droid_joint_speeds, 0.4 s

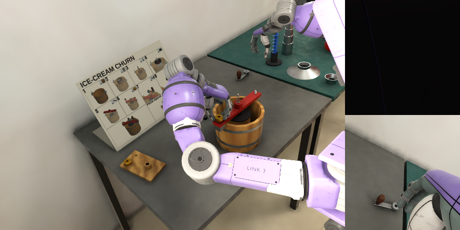R joints 136 47 -77 84 -115 86 -131, 661 -270 961, 0 0 -100, 97 -26 0, 47, tips 15 16 124, 24 77 125, 7 78 125, -10 40 66. L joints 124 37 -59 78 119 -107 -67, 520 141 946, 0 0 -100, 50 87 0, 19, tips 14 -30 124, 24 -65 124, 6 -63 125, -10 -43 55. Torso joints 245. Base. Camera -19 678 1557, 66 -44 -61, -64 -76 -14

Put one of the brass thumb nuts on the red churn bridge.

[0.00, 0.00, 0.00, 0.00, 0.00, 0.00, 0.00, 0.51, 0.000, 0.000, 0.000, 0.000, 0.000, 0.000, 0.000, 0.000, 0.000, 0.000, 0.000, 0.000, 0.05, 0.02, -0.08, 0.01, 0.05, 0.04, -0.01, 0.78, -0.010, 0.055, 0.018, 0.005, -0.036, 0.011, 0.002, -0.021, 0.006, 0.000, 0.000, 0.000, 0.001, 0.000, 0.000, 0.000]
